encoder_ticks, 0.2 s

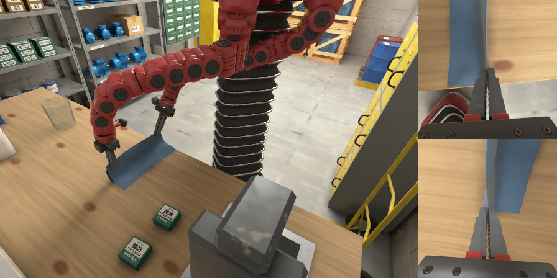R joints 21 28 30 -3 -1 -24 -36, 303 -694 977, -9 -10 -99, 70 70 -13, 3. L joints -114 22 12 4 -6 -21 -128, 127 -517 976, 23 -41 -88, -70 -70 14, 3. Torso joints 848. Camera 976 -476 1583, -77 19 -62, 22 98 2
2283,2367,2391,2018,2039,1776,1644,3,752,2304,2188,2098,1976,1811,591,3,848

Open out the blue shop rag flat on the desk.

2296,2384,2413,1991,2023,1799,1590,3,683,2272,2214,2130,2009,1800,634,3,848
